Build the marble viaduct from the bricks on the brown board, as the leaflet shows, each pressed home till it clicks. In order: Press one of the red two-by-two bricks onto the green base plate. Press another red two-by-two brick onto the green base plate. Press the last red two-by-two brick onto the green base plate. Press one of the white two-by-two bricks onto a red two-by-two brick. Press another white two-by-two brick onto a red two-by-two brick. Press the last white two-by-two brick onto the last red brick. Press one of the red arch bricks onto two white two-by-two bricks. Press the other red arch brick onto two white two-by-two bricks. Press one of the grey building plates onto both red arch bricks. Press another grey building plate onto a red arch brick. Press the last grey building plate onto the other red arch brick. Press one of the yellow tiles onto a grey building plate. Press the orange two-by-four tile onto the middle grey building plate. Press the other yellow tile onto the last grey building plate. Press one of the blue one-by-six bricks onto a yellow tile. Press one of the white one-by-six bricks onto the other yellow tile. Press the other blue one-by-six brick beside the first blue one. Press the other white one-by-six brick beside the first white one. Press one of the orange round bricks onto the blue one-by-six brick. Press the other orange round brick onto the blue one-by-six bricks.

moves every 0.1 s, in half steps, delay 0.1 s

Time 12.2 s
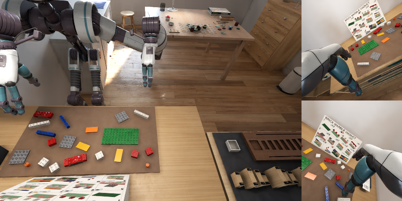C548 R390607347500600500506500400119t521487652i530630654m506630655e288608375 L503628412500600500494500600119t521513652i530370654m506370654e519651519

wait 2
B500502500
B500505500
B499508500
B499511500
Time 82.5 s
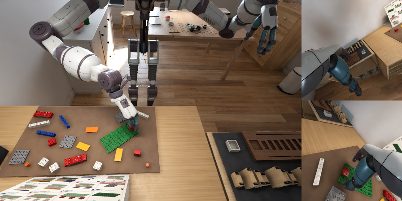C548 R483665360499600500561500421059t521504653i522613654m509554593e371595442 L639583430500600500494500600119t521513652i530370654m506370654e656606537

Rt500505500i500494500
R500502498t500505500i500494500
Rt500504500i500494500
Rt500504500i500495500
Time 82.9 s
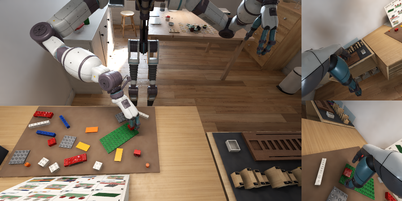C548 R484667361500600500564500423049t521510653i522605654m509554593e371596442 L639583430500600500494500600119t521513652i530370654m506370654e656606537

Rt500504500i500495500
Rt500504500i500495500
Rt500504500i500495500
Rt500504500i500495500
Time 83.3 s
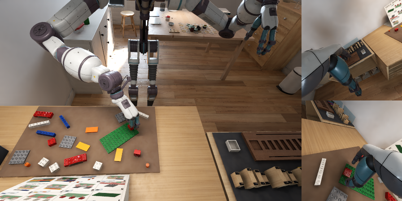C548 R484667361500600500564500423041t521515653i522598654m509554593e371596442 L639583430500600500494500600119t521513652i530370654m506370654e656606537

Rt500504500i500495500
Rt500504500i500496500
Rt500504500i500496500
R498504500500498500500t500504500i500496500
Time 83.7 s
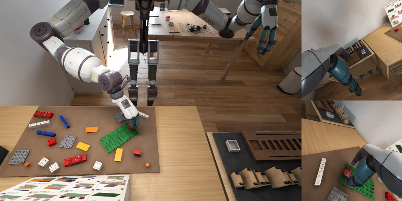C548 R484667361500600500564500423033t521520653i522592655m509554593e371596442 L639583430500600500494500600119t521513652i530370654m506370654e656606537

R498508498t500504500i500496500
R498510498t500504500i500496500
R500508500t500504500i500496500
Rt500504500i500496500
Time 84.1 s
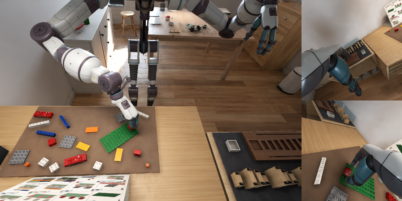C548 R484668361500600500564500423026t521524653i522588655m509554593e371596442 L639583430500600500494500600119t521513652i530370654m506370654e656606537

Rt500504500i501496500
Rt500504500i501496500
Rt500504500i501496500
Rt500504500i500496500
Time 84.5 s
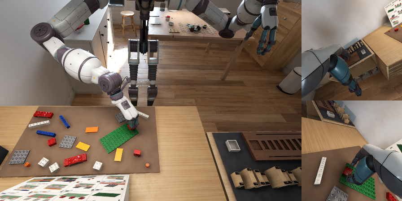C548 R484669361500600500564500423020t521528653i523583655m509554593e371597442 L639583430500600500494500600119t521513652i530370654m506370654e656606537

Rt500505500i500496500
Rt500505500i500496500
Rt500505500i501496500
Rt500504500i501496500
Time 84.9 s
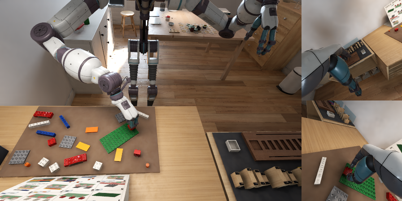C548 R484669361500600500564500423012t522534653i523578655m509554593e371597442 L639583430500600500494500600119t521513652i530370654m506370654e656606537

Rt500505500i501496500
Rt500505500i500496500
Rt500505500i500496500
Rt500505500i500496500
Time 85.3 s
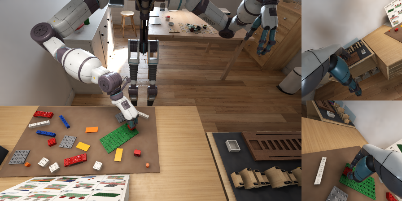C548 R484669361500600500564500423004t522540653i524573655m509554593e371597442 L639583430500600500494500600119t521513652i530370654m506370654e656606537

Rt499505500i500496500
Rt499505500i500496500
Rt500505500i501495500
Rt500505500
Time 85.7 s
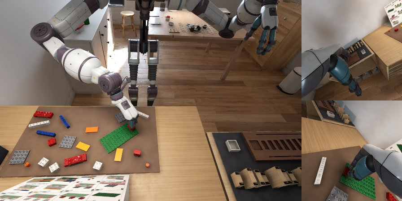C548 R484669361500600500564500423000t521545653i524569655m509554593e371597442 L639583430500600500494500600119t521513652i530370654m506370654e656606537

Rt500501500i500498500
Rt501507498i501492498m500500498
Rt502517494i503483494m500500496
Rt503526490i505474489
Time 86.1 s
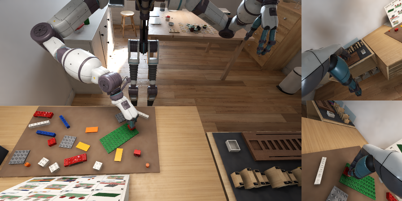C548 R484669361500600500564500423000t521549653i525566655m509554593e371597442 L639583430500600500494500600119t521513652i530370654m506370654e656606537

Rt503527489i505473488m500500496
Rt503527489m500500496
Rt503524491i504477490m500500496
R500502500t502515495i502486495m500500496
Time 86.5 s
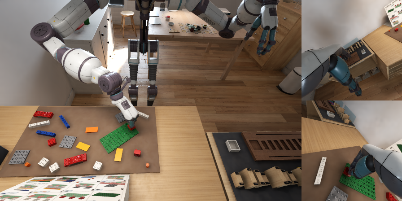C548 R484669361500600500564500423000t520550653i525563655m509554588e371597442 L639583430500600500494500600119t521513652i530370654m506370654e656606537

R500506500t502514495i502487495m500500496
R502510500t502510497i501491497m500501498
R504512498t501502500i500501500m500500502
R504510498m500500506
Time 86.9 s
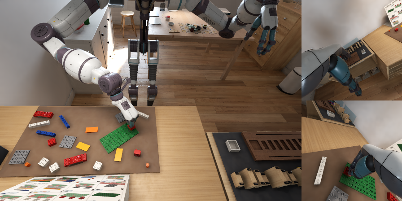C548 R484670361500600500564500423000t520549653i525563655m509554583e372597442 L639583430500600500494500600119t521513652i530370654m506370654e656606537

R502510498m500500507
R500510498m500500506
R500512500
R500512498m499500502
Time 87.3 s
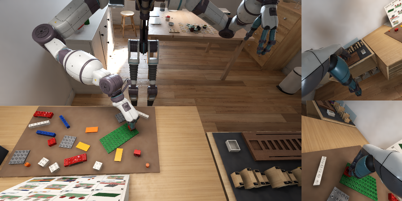C548 R484671360500600500564500423000t519548654i526563654m509554590e373598442 L639583430500600500494500600119t521513652i530370654m506370654e656606537

R498516498
R498516498t505532487i505474487
R496516501t502504499i499504501m500500496
R496518501t505532487i505475488
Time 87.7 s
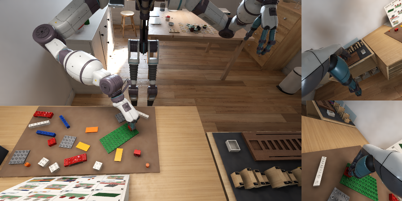C548 R485672360500600500564499423000t519548654i526561654m508554592e373599442 L639583430500600500494500600119t521513652i530370654m506370654e656606537

Rm501500496
Rm501500496
R496516499t507530488i505476488
R496506501t505515494i501495497m500500501
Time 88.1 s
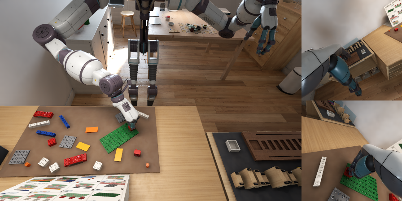C548 R485672360501600500564499423000t518549654i526560654m509554588e373599442 L639583431500600500494500600119t521513652i530370654m506370654e656606537

R498496500t504492499i498514501m499500505
R498490498t504483500i496526501m499500507
R498486498t504482501i497523501
R500482500t501484500i498516500
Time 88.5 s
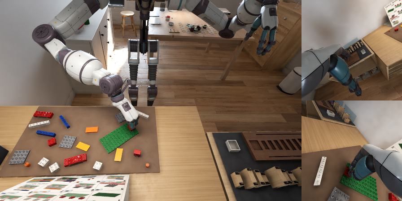C548 R484671360500600500564500423000t521544653i524572655m508554590e372598442 L639583430500600500494500600119t521513652i530370654m506370654e656606537

R500482502
hold
hold
hold
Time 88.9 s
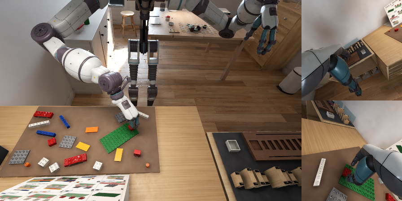C548 R484667360500600500564500423022t522528653i522588655m508554593e372597442 L639583430500600500494500600119t521513652i530370654m506370654e656606537

hold
R509498489486490516500e516490480
R519496475472480534500
R530498454465464539500
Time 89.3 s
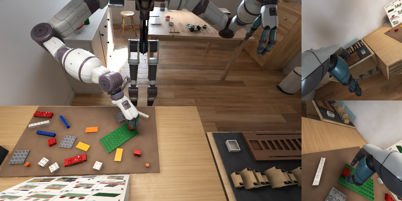C548 R484668359496600496566500425023t522528653i522588655m508554593e373596440 L639583430500600500494500600119t521513652i530370654m506370654e656606537

R536504437460452537500
R539508424458444532500
R536510421455442528500e540484467
R529512432451448525500e528496480
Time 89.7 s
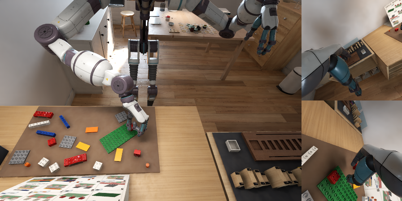C548 R491667345477590464587502450023t522528653i522588655m508554593e383594431 L639583430500600500494500600119t521513652i530370654m506370654e656606537

R523516447452458518500
R516524468471472510500
R510520481488484502500
R505512491
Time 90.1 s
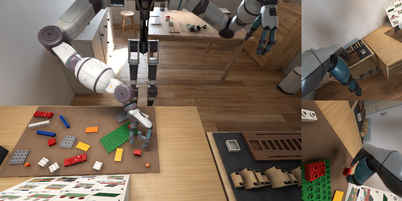C548 R496669332480573434597504476023t522528653i522588655m508554593e388595428 L639584430500600500494500600119t521513652i530370654m506370654e656606537

R500510498500498500500
hold
hold
hold
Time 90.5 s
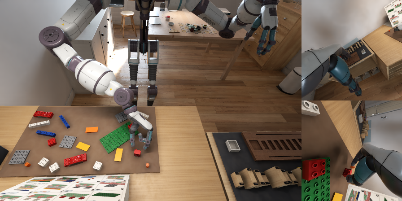C548 R497671330483571432598504481023t522528653i522588655m508554593e389595428 L639583430500600500494500600119t521513652i530370654m506370654e656606537

hold
hold
R497510492
R496518484500502500500
R495524478
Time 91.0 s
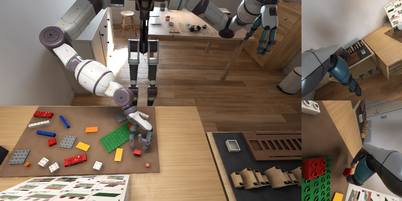C548 R497673329483571432598504480023t522528653i522588655m508554593e389595428 L639583430500600500494500600119t521513652i530370654m506370654e656606537

R495522476
R495518480
R496512488
R497506494
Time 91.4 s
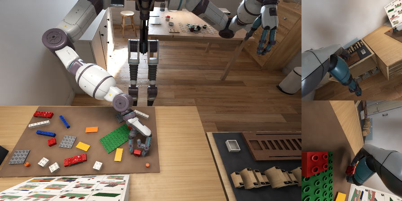C548 R496677325483571432598504480023t522528653i522588655m508554593e392597427 L639583430500600500494500600119t521513652i530370654m506370654e656606537

hold
R500502500500502500500
hold
R500500500
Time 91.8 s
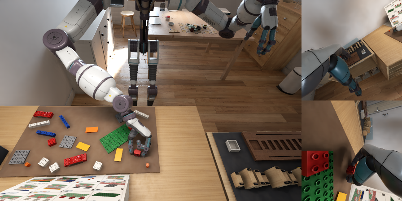C548 R495678325482571432598504479023t522528653i522588655m508554593e392597427 L639583430500600500494500600119t521513652i530370654m506370654e656606537

hold
Rt500502500i500499500
Rt499505500i500496500
hold
Rt500504500i501496500
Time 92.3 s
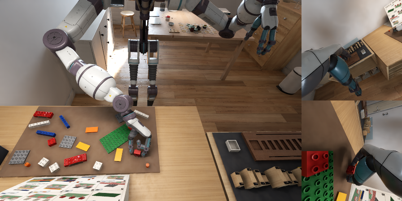C548 R495678325482571432598504479021t522530653i522587655m508554592e392597427 L639583430500600500494500600119t521513652i530370654m506370654e656606537

Rt500503500i500496500
Ri500496500
Rt500503500i500495500
Rt500503500i500495500
Rt500504500i500494500
